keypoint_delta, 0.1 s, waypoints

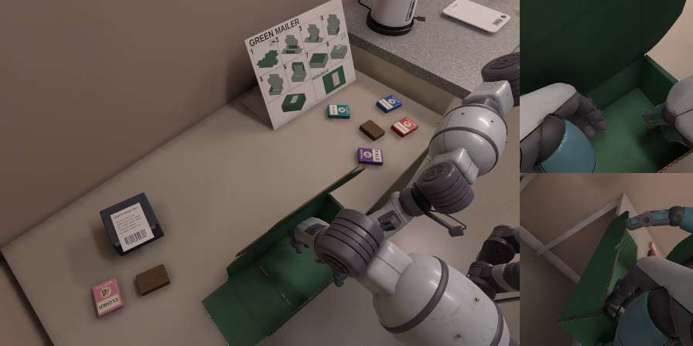R 249 782 381, -22 91 36, -84 2 -55, 29, tips 22 34 152, 29 84 154, 6 82 154. L 142 732 287, 19 96 -18, 53 -26 -81, 98, tips 22 1 153, 30 -118 154, 5 -117 155. Base. Camera 1628, 0 81 59, 100 0 0

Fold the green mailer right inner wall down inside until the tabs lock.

R494506495514495507522502512t500500500i501498500m500499500 L508479510470508487516498523t500500500i500500500m500500500 B500500500
